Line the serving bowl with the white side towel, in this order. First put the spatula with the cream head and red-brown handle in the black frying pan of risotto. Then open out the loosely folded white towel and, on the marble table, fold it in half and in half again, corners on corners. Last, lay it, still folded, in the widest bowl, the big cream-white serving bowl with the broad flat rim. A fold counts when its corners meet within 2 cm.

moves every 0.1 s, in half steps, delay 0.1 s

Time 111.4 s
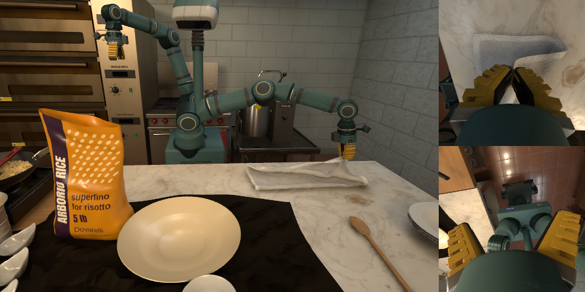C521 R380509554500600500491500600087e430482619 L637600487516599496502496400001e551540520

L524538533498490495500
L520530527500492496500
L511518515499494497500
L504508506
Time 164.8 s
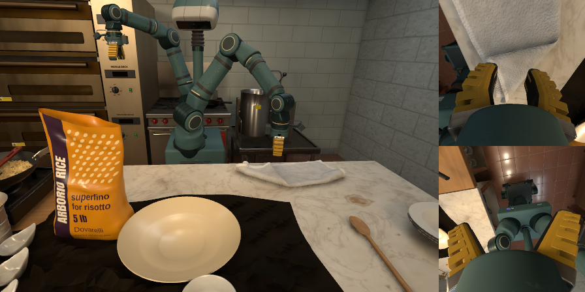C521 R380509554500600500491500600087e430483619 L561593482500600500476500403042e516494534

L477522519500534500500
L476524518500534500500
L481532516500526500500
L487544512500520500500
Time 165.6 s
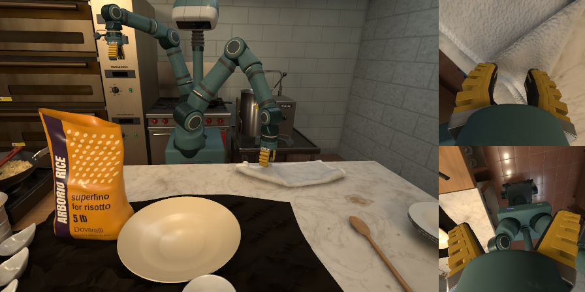C521 R380509554500600500491500600087e430483619 L554610487500600500446500416042e523499535

L500524500
L500516500500500500490
L499508502500500500490
L497504501500500500490
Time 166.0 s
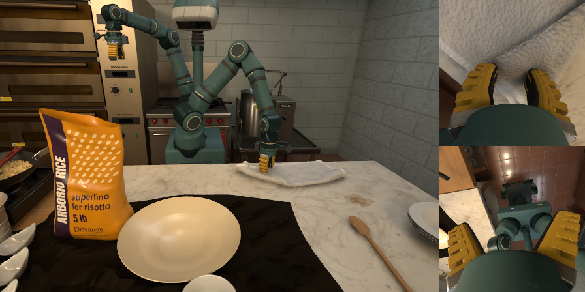C521 R380509554500600500491500600087e430483619 L554614487500600500446500416042e525501533

L497504503
L497506503
L497506501500500500490
L497506501500500500490
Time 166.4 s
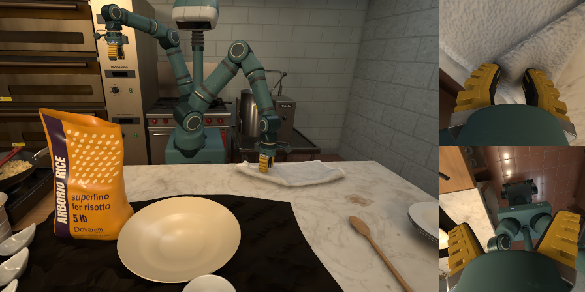C521 R380509554500600500491500600087e430483619 L554615488500600499446500416034e524500533

L497506503502500501490
hold
hold
L497504501500500500500
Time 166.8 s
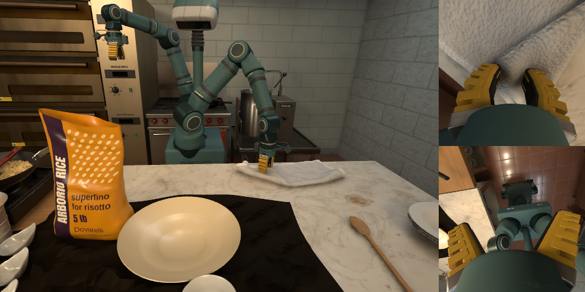C521 R380509554500600500491500600087e430483619 L553615488500600500446500416034e524500533

hold
hold
L497498497
L497488492500500500490e498498506
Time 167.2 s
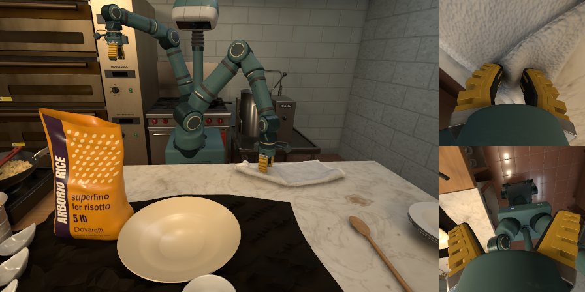C521 R380509554500600500491500600087e430483619 L553614488501600499446500416027e524500533

L494476487500500500490
L490464481500500500490
L485458473
L483460467
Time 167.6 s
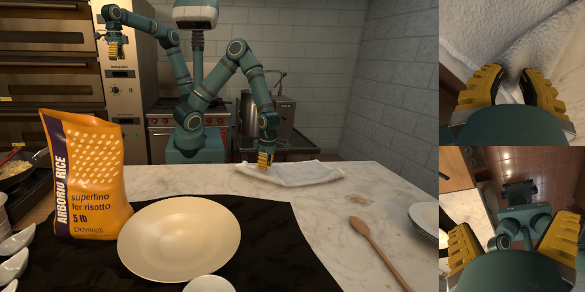C521 R380509554500600500491500600087e430483619 L551608484501600499446500416023e520497533

L488478480502500501482
L498494495
L500500500499500502500
hold
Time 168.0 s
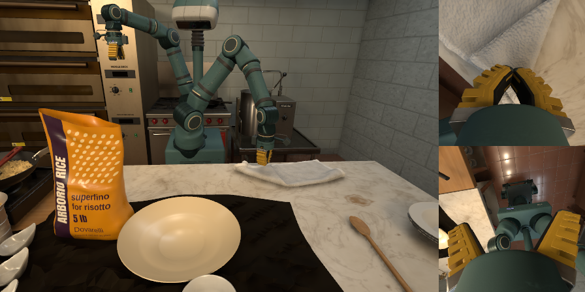C521 R380509554500600500491500600087e430483619 L550604481500600500446501416000e519496532

hold
L502500501500494500540
L507498503500486500540
L510498506500478500540
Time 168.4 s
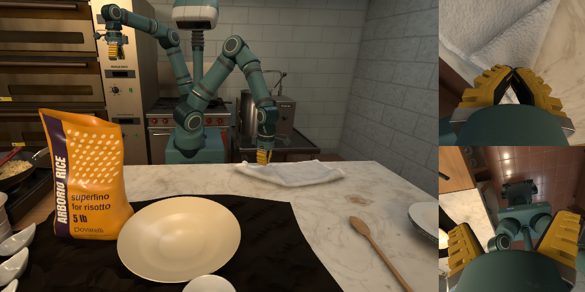C521 R380509554500600500491500600087e430483619 L550604481500600500449500414000e518496532

L512498509500470500540
L514498508500468500540
L514498508500468500540
L514498508500466500540
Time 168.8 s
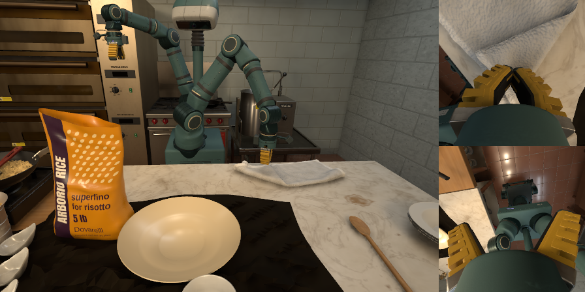C521 R380509554500600500491500600087e430483619 L553603483500600500469500405010e517495530

L513498510500466500525
L514498508500468500500
L514504508500470500500
L514516508500474500500
